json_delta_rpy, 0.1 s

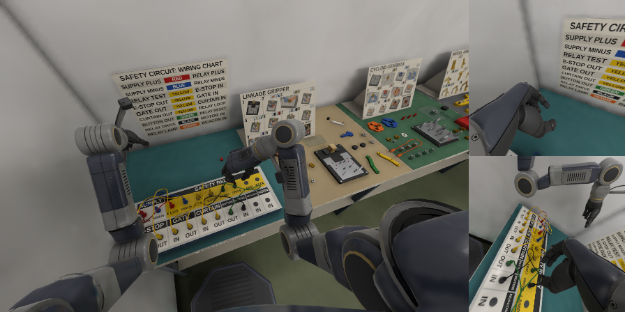R 396 -81 215, 8 3 -100, 12 99 4, 23, tips 15 28 124, 23 66 126, 6 66 125, -10 40 66, -21 39 59. L 588 236 260, 39 -36 -85, -63 -78 5, 14, tips 15 -26 125, 15 -68 126, 7 -43 74, -10 -40 66, -21 -39 59. Base. Head -11 52. Camera 108 -13 708, 61 -12 -78, -19 -98 0

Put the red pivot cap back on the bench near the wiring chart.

{"right": {"position": {"x": 6.2, "y": -21.3, "z": 2.3}, "rotation": {"roll": -0.1, "pitch": 0.5, "yaw": -1.9}}, "left": {"position": {"x": -6.9, "y": 4.9, "z": -19.7}, "rotation": {"roll": 0.8, "pitch": 0.7, "yaw": 3.0}}}
